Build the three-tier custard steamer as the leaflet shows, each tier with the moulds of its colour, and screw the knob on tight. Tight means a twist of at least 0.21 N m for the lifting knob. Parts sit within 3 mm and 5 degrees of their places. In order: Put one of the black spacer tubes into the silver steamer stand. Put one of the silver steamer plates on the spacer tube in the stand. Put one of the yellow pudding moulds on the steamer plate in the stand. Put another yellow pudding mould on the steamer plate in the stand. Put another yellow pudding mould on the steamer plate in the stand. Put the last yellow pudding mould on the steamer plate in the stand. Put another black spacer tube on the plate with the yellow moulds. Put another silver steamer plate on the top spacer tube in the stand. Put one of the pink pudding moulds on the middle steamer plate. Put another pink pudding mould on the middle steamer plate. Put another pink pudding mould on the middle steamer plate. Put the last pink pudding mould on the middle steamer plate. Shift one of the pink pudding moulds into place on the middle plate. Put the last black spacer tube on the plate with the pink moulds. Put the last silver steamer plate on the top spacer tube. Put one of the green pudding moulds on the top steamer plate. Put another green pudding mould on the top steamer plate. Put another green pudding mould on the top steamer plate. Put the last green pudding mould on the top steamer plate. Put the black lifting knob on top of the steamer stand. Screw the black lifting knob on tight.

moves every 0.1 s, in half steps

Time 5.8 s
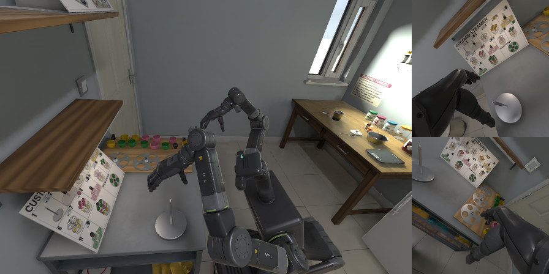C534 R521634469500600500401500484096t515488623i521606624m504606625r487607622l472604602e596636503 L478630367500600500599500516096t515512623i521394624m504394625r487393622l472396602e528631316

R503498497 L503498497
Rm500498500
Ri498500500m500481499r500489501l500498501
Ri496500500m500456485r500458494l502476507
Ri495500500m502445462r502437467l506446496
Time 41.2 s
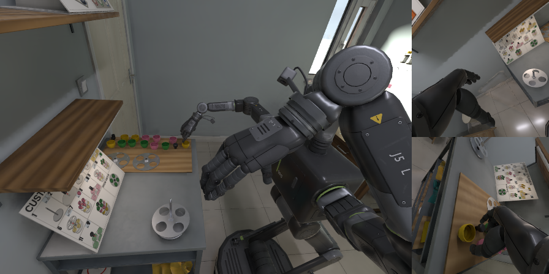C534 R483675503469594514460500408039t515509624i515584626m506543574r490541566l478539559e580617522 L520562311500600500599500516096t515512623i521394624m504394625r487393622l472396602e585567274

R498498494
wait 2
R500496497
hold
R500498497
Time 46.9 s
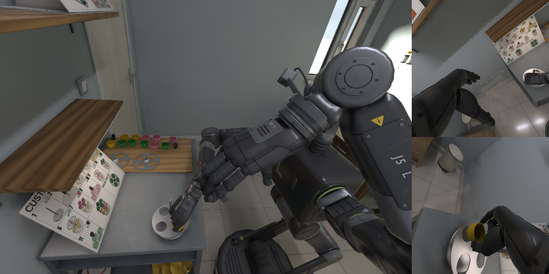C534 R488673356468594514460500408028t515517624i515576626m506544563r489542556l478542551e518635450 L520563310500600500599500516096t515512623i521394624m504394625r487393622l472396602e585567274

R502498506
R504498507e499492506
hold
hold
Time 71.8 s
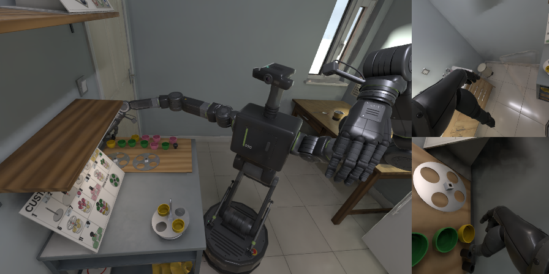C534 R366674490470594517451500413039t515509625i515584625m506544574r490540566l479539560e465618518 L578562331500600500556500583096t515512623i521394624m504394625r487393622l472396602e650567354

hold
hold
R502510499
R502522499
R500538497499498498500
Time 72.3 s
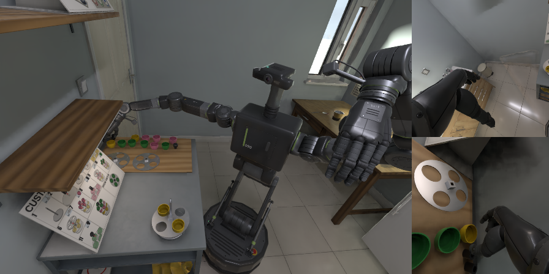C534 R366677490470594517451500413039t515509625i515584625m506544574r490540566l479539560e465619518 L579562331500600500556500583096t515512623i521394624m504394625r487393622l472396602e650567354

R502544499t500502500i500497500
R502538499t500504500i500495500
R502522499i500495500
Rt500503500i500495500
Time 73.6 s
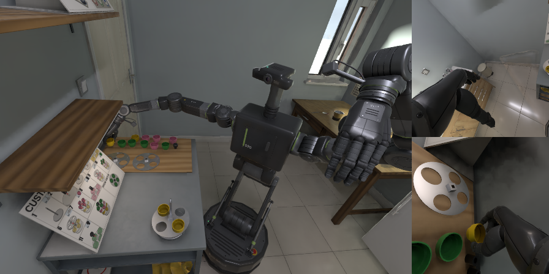C534 R367677486471594517450500413028t515516624i515574625m506544571r490540563l479539557e465618518 L578562331500600500556500583096t515512623i521394624m504394625r487393622l472396602e650567354

R570448440500520500500m500500497r500500497l501501498
R595470432500524500500i501490499m500500497r500500497l500500498
R603484433500526500500e535474546
R605490432500528500500m500500497r500501497l500500498
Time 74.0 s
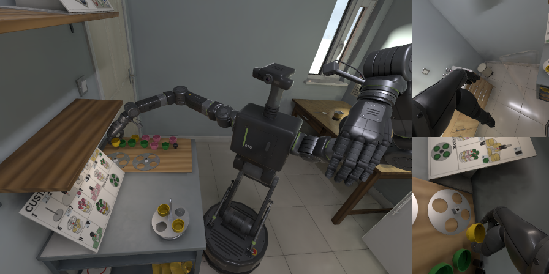C534 R383670474473594522437500422028t515516624i515574626m506544568r490540560l479540555e472611529 L579562331500600500556500583096t515512623i521394624m504394625r487393622l472396602e650567354

R602492432499530498500
R602494429499530498500m500500497r500501498l500501498
R598494424499532498500
R594494420500532500500m500501498r500501498l500501498
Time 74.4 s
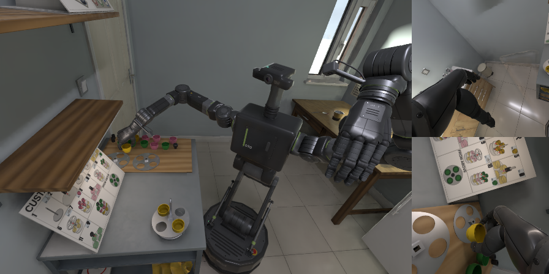C534 R404668461478594526423500437028t515516624i515574626m506544564r490541558l479540553e473610530 L579562332500600500556500583096t515512623i521394624m504394625r487393622l472396602e650567354

R586494413500534500500
R581494407500536497500
R576496401500536497500i501489498r499502499l500501499
R569496399502536499500
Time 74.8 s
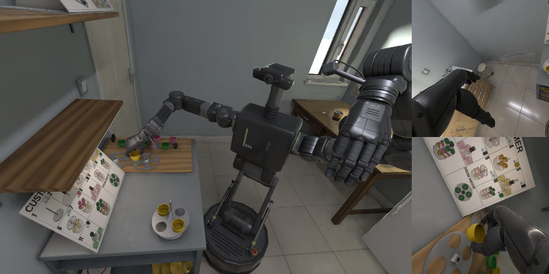C534 R420667443485594530410500457028t515516624i515574626m506545563r490542556l478541551e464618517 L578562331500600500556500583096t515512623i521394624m504394625r487393622l472396602e650567354

R564498392502536499500e449552369
R560496391502536499500
R559496392502534499500
R558498395502532499500e485524357
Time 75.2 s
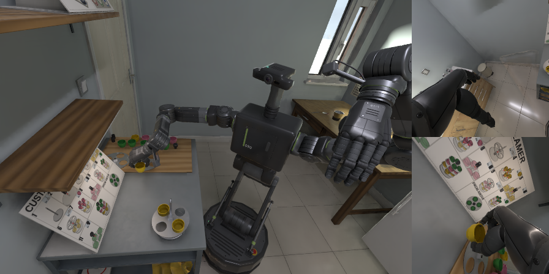C534 R431667425492594533403500478028t515516624i515574626m506545563r490543555l478542551e456628490 L578562331500600500556500583096t515512623i521394624m504394625r487393622l472396602e650567354

R555498403502530499500e491478370
R553496407500530500500e498440375
R552494405500530500500e509428373
R557494399500532500500e526434365
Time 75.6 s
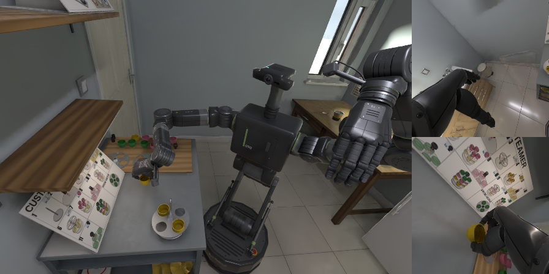C534 R442667405500594534400500499028t515516624i515574626m506545563r490543555l478542551e456620463 L578563331500600500556500583096t515512623i521394624m504394625r487393622l472396602e650567354

R558494398500530500500e538450367
R560496396500530500500e553460366
R558496395500528500500e565470371
R560494393498526501500e577480374
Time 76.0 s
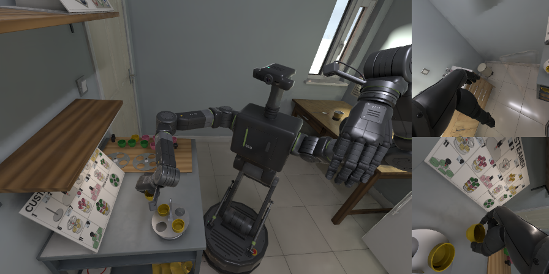C534 R454667384507594534402500520028t515516624i515574626m506545563r490543555l478542551e466611437 L579563331500600500556500583096t515512623i521394624m504394625r487393622l472396602e650567354

R560496396498524501500e588492383
R556502402499522498500e600498389
R551516417499516498500e597512407
R540530438498512501500e585528430
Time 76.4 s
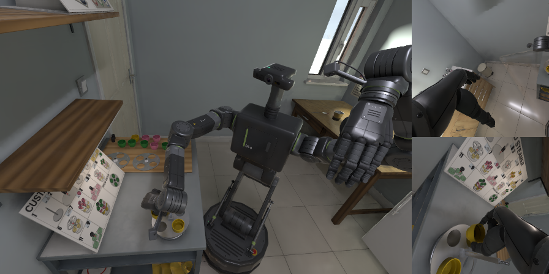C534 R467667361513594533407500537028t515516624i515574626m506545563r490543555l478542551e485611415 L579563331500600500556500583096t515512623i521394624m504394625r487393622l472396602e650567354

R526532466t500510499m500500499
R510522487
R500510500
hold
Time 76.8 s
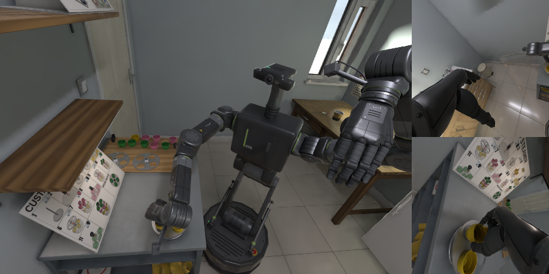C534 R471673356514594532408500540028t515516624i515573625m506545562r490543555l478542551e492615409 L579563331500600500556500583096t515512623i521394624m504394625r487393622l472396602e650567354

hold
hold
hold
hold
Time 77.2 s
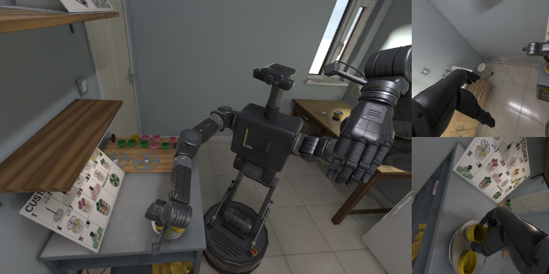C534 R471673356514594532408500539028t515516624i515573625m506545562r490543555l478542551e492615409 L579563331500600500556500583096t515512623i521394624m504394625r487393622l472396602e650567354

R499498506
R498498507
R498498507
hold
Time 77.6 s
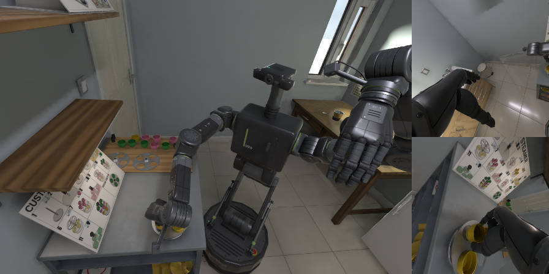C534 R470673357514594532408500539028t515516624i515573625m506545562r490543555l478542551e491615410 L579563331500600500556500583096t515512623i521394624m504394625r487393622l472396602e650567354

hold
hold
R498506504
R497516503
R495524504
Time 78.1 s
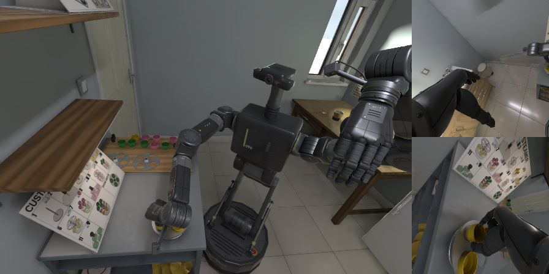C534 R470674357514594532408500539028t515516624i515573625m506545562r490543555l478542551e491616410 L579563331500600500556500583096t515512623i521394624m504394625r487393622l472396602e650567354

R497526503
R500522503
R501514504t499508499i501492499
R500504503t500503500i501497500
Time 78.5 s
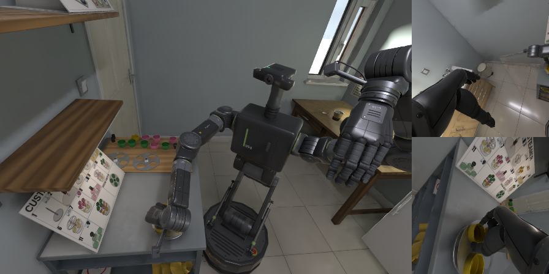C534 R470679357514594532408500539028t515516624i515573625m506545562r490543555l478542551e492619409 L579563331500600500556500583096t515512623i521394624m504394625r487393622l472396602e650567354

Rt500499500i500501500
Rt501498500i500501500
Ri500502500
Rt500498500i500502500
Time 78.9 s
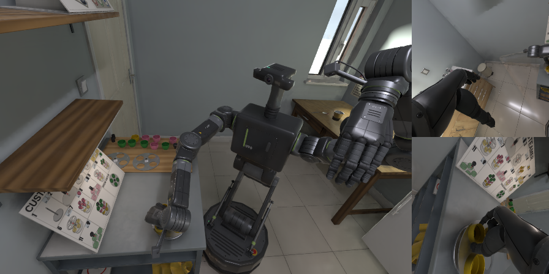C534 R470679357514594532408500539031t515514624i515575626m506545562r490543555l478542551e492619409 L579563331500600500556500583096t515512623i521394624m504394625r487393622l472396602e650567354

Rt500495500i500507500m500500502r500499501l500499501
Rt500494500i500508500m500499506r500499502
Rt500497500m500499509r500498506l501498505
Rm500499507r500499504l501499503
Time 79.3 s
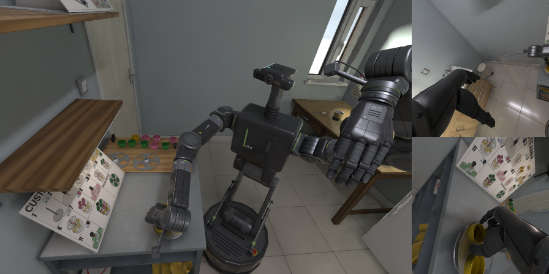C534 R470679357514594532408500539040t515509624i515583626m506544568r490542558l478541552e492619409 L579563331500600500556500583096t515512623i521394624m504394625r487393622l472396602e650567354

Rm500500505r500499507l501499506
Rm500500503
Rr500499505l501499504
Rr500500502l500500502
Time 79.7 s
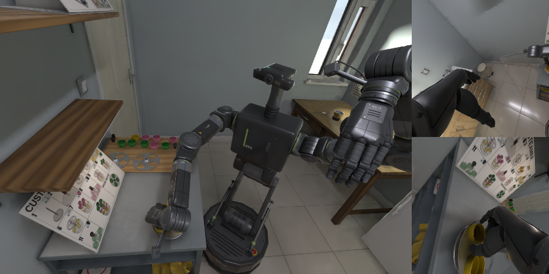C534 R470679357514594532408500539040t515509624i515584626m506543573r490540565l479539559e492619409 L579563331500600500556500583096t515512623i521394624m504394625r487393622l472396602e650567354

Rm500500501r500500501l500500501
hold
R500490503
R500476503
R488464517
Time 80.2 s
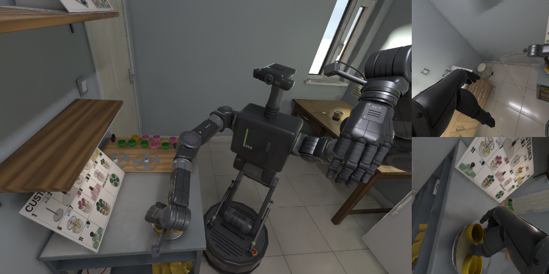C534 R470677357513594532408500539040t515509624i515584626m506543574r490540566l478539559e492618409 L579563331500600500556500583096t515512623i521394624m504394625r487393622l472396602e650567354

R468460540497502500500
R444468564496502501500e424458562
R431482580496502501500e423450574
R423494592496502501500e427450578
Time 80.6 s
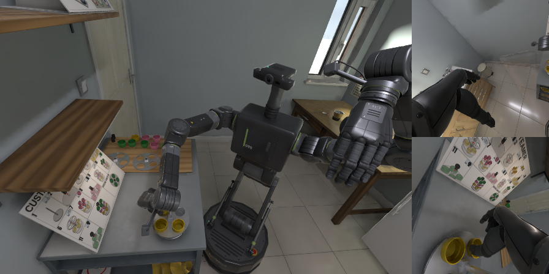C534 R458672369513595529409500540040t515509624i515584626m506543574r490540566l478539559e478610420 L579563331500600500556500583096t515512623i521394624m504394625r487393622l472396602e650567354

R423500592494504502500e432468587
R421498593494504502500e437478591
R426498595494504502500e444484593
R431496599495504504500
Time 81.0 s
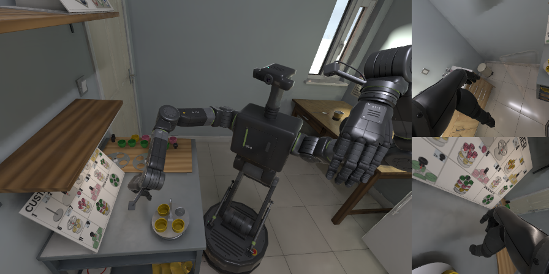C534 R445672385512596525409500542040t515509624i515584626m506543574r490540566l478539559e465604439 L579563331500600500556500583096t515512623i521394624m504394625r487393622l472396602e650567354

R435496600494504505500
R439496605494504505500
R445498610493504504500
R453496609493504504500e479496613
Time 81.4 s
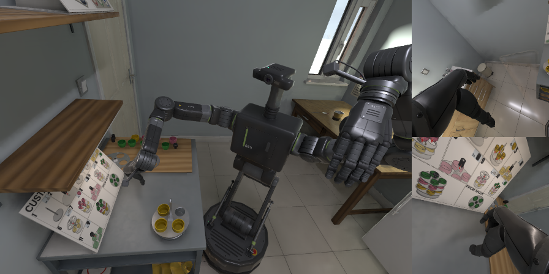C534 R431672409510598520411500545040t515509624i515584626m506543574r490540566l478539559e457603461 L578563331500600500556500583096t515512623i521394624m504394625r487393622l472396602e650567354

R460498611493504504500e485506616
R462496614493504504500
R465496615495506504500
R465494615494506505500
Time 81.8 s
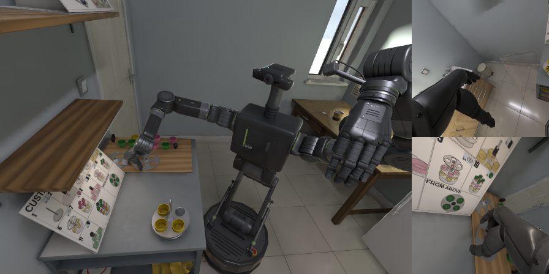C534 R424672428508599515412500548040t515509624i515584626m506543574r490540566l478539559e455606485 L578563331500600500556500583096t515512623i521394624m504394625r487393622l472396602e650567354

R466498616494504505500
R466498616493504504500
R466498613494504502500
R465496612494504505500
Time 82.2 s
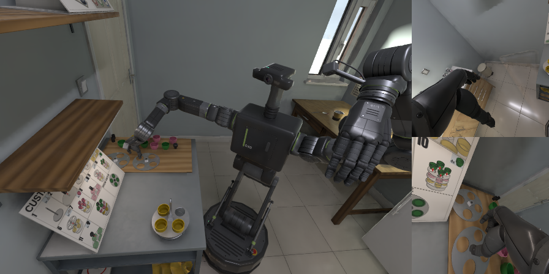C534 R416672451506599510413500550040t515509624i515584626m506543574r490540566l478539559e460612508 L578562331500600500556500583096t515512623i521394624m504394625r487393622l472396602e650567354

R465496615494504505500
R466496613494504505500
R466496613495504504500
R465496612495504504500e553546565
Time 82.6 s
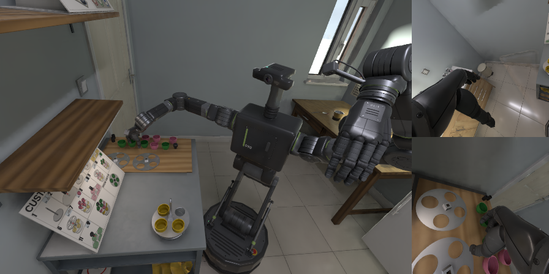C534 R408671477503600505415500553040t515509624i515584626m506543574r490540566l478539559e470621526 L578562332500600500556500583096t515512623i521394624m504394625r487393622l472396602e650567354

R465498612495504504500e553546558
R467498610495504504500e551540549
R466498613495504504500
R467498605495504504500
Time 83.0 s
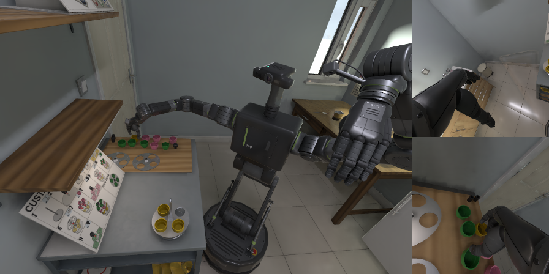C534 R402671497502600501416501555040t515509624i515584626m506543574r490540566l478539559e480629536 L579562332500600500556500583096t515512623i521394624m504394625r487393622l472396602e650567354

R471504591
R478510565
R488516533
R498514507
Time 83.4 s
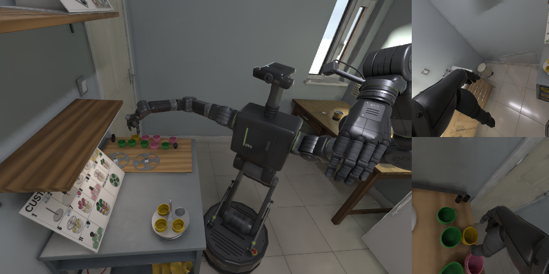C534 R397674511501600500417501555040t515509624i515584626m506543574r490540566l478539559e484631540 L579562332500600500556500583096t515512623i521394624m504394625r487393622l472396602e650567354

R502508499
R503500497498500501500
hold
hold
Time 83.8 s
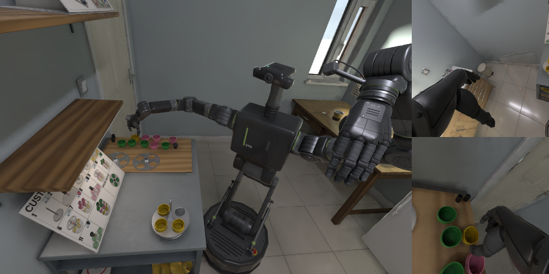C534 R397675511500600499417501555040t515509624i515584626m506543574r490540566l478539559e485631540 L579562332500600500556500583096t515512623i521394624m504394625r487393622l472396602e650567354

R500498497
hold
R501498494
R501498492
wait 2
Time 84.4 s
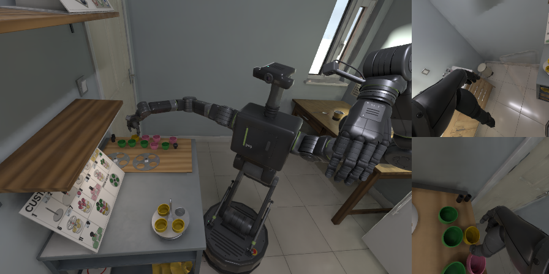C534 R397675510500600499417501555040t515509624i515584626m506543574r490540566l478539559e484631540 L579562332500600500556500583096t515512623i521394624m504394625r487393622l472396602e650567354

hold
R502508499
R502522499503502500500
R502536499
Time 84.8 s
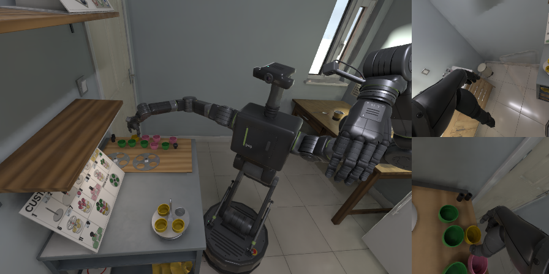C534 R397678510500600500417500556040t515509624i515584626m506543574r490540566l478539559e484631540 L579562332500600500556500583096t515512623i521394624m504394625r487393622l472396602e650567354

R502542499t500502500i500498500e499506498
R502534499t500505500i500496500e503510500
R502520499
R500506497t500504500i500496500
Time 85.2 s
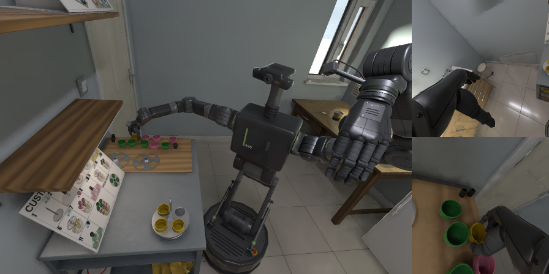C534 R397684511500600500417500556034t515513624i515581626m506543574r490540566l478539559e484632540 L578562332500600500556500583096t515512623i521394624m504394625r487393622l472396602e650567354

Rt500503500i500495500
Rt500503500i500495500
Rt500504500i500494500
Rt500504500i500494500
R500490500t500502499i500496499
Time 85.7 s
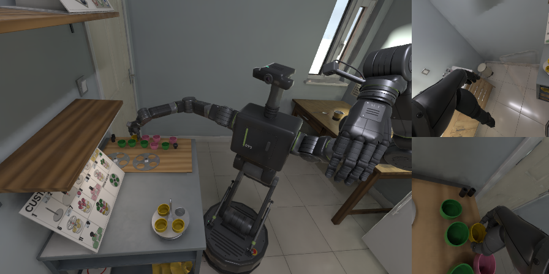C534 R397685511500600500417500556029t515516625i515575626m506543574r490540566l478539559e484632540 L579562332500600500556500583096t515512623i521394624m504394625r487393622l472396602e650567354

R498478504t501507499i501493498m500500498r500500498l501500499
R504458502t501510499i501490498m500500497r500500497l501500497
R514436491t501511499m500500497
R530434465i501490499m500500497r500500497l501500497
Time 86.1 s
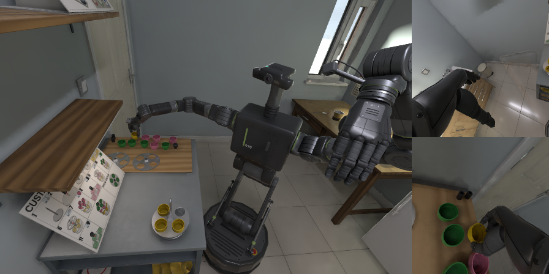C534 R398677511500600500417500556027t515516624i515574625m506543572r490540563l479539557e485631540 L578562332500600500556500583096t515512623i521394624m504394625r487393622l472396602e650567354

R548454432m500500497r500500497l501500498e499502498
R560476409m500500497l500500498
R565484402m500500497r500500497l500500498
R566488401
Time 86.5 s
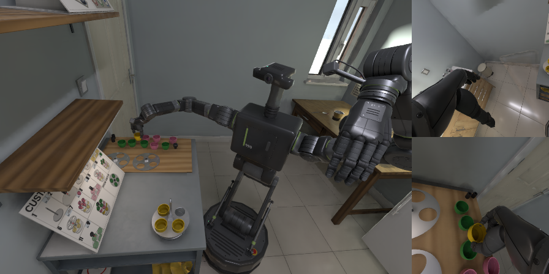C534 R407671498500600500417500556027t515516624i515574626m506544568r490540561l479539555e483630539 L579562332500600500556500583096t515512623i521394624m504394625r487393622l472396602e650567354

R565486402500498500500m500500497r500501497l500501498
R565486400e463482468
R566486401m500500497r500501498l500501498
R565484400
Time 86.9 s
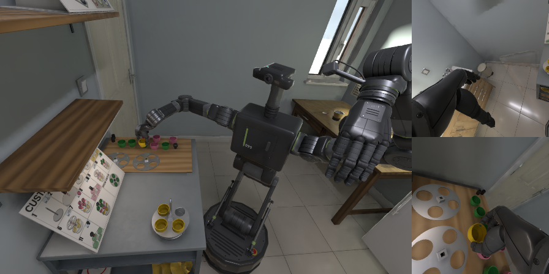C534 R421668476499600500417499555027t515516624i515574626m506544565r490541558l479540552e477626533 L579562332500600500556500583096t515512623i521394624m504394625r487393622l472396602e650567354

R566486401
R565486402m500501499r500501499l500501499
R565486402
R565488402
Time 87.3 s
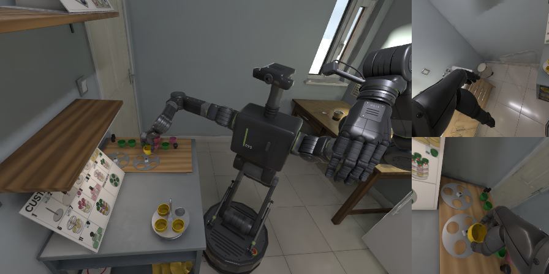C534 R433666459499600500417499555028t515516624i515574626m506544563r490542557l478541551e466617521 L578562331500600500556500583096t515512623i521394624m504394625r487393622l472396602e650567354

R566492401t500510499r499501499
R565494402499498498500e462448394
R565496402e468448389
R565498402e476452383
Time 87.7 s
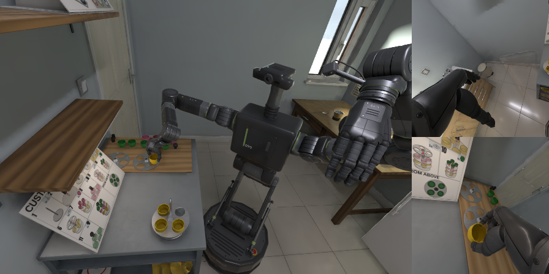C534 R446665440499600500416499555028t515516624i515574626m506545563r490543556l478542551e458607500 L578563331500600500556500583096t515512623i521394624m504394625r487393622l472396602e650567354

R565504402e485460375
R565506402
R565508402
R565510402e512476376
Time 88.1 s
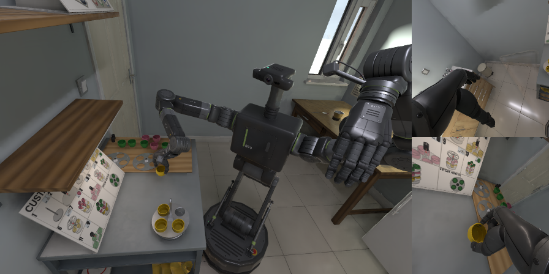C534 R460666418499600500416499555028t515516624i515574626m506545563r490543556l478542551e456600474 L578563331500600500556500583096t515512623i521394624m504394625r487393622l472396602e650567354

R564510405e525468376
R564508405e531480381
R564510405e539482387
R564512405499498498500e549484390
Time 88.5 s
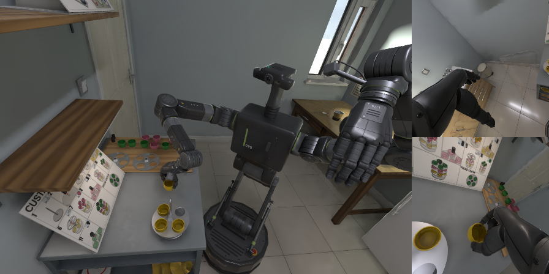C534 R473669398500600501416499555028t515516624i515574626m506545563r490543556l478542551e462596450 L579563331500600500556500583096t515512623i521394624m504394625r487393622l472396602e650567354

R562508405e556490394
R558508410e551506408
R550510422e546516423
R535510442e538514443
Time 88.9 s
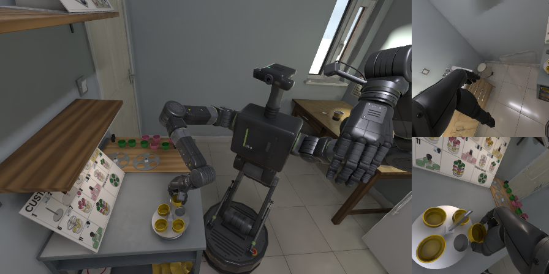C534 R485671380500600501416499554028t515516624i515574626m506545563r490543556l478542551e473596430 L579563331500600500556500583096t515512623i521394624m504394625r487393622l472396602e650567354

R520512465
R507508484
hold
hold
